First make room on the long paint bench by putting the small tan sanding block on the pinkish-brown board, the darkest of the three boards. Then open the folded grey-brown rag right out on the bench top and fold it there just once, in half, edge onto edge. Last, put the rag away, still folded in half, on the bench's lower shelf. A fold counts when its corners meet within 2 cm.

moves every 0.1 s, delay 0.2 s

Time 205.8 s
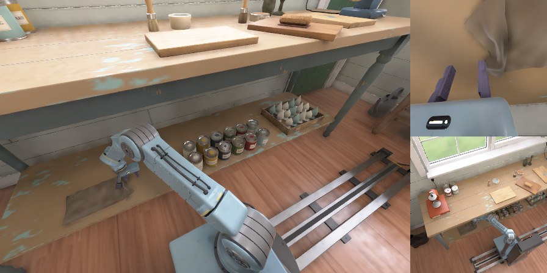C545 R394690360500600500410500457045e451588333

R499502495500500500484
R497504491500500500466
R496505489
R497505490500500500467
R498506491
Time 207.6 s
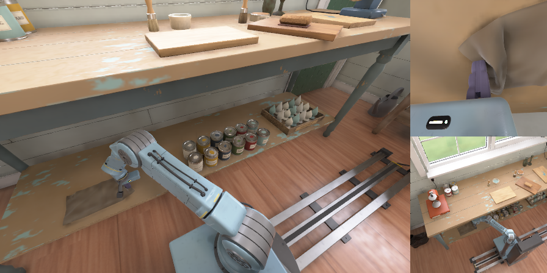C545 R394701354500600500410500457000e447593331

R500502500
hold
R500502500
hold
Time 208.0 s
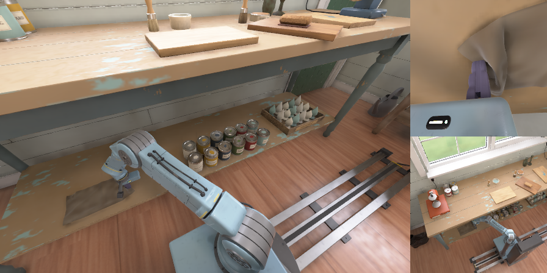C545 R394701354500600500410500457000e447593331

R500502500
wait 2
R501502501
R506502503
R513501506
R517501508
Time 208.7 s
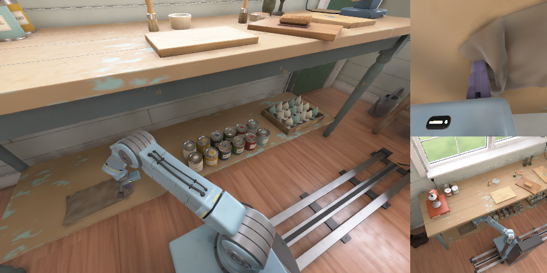C545 R394702354499600500410499457000e447594331

R517502508
R515501507
R513501506
R508502504
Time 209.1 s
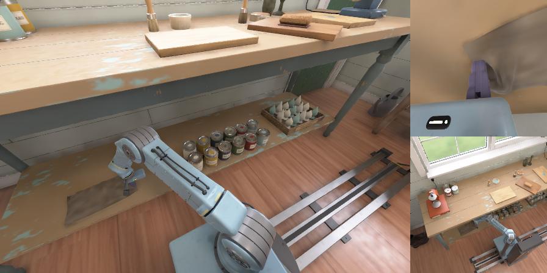C545 R400702357499600500410499457000e450591334

hold
hold
R499492500500501499500
R497484501
